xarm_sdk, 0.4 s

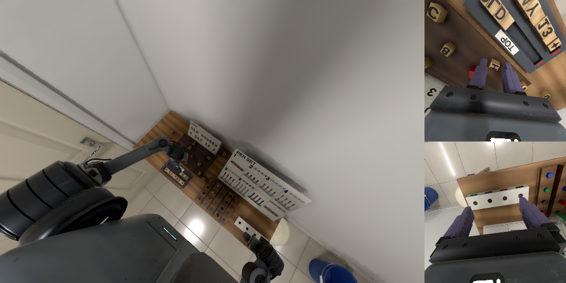R 160 -259 139, 0 0 -100, 0 100 0, 94. L 262 319 61, 0 0 -100, -54 84 0, 34. Base. Head 37 69. Camera 205 34 970, 29 22 -93, 60 -80 0
right.set_servo_cartesian([159.6, -259.5, 138.5, -180.0, 0.0, 180.0])
right.set_gripper_position(850)
left.set_servo_cartesian([261.8, 318.5, 61.3, -179.9, 0.2, -147.0])
left.set_gripper_position(306)
base.move(0.0, 0.0, 0.0)
head.move(37.0, 68.8)

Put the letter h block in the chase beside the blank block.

right.set_servo_cartesian([159.5, -259.4, 138.6, -180.0, 0.0, 180.0])
left.set_servo_cartesian([279.9, 327.2, 54.5, -180.0, 0.2, -161.9])
base.move(-0.1, -0.1, 0.0)
head.move(36.9, 68.8)
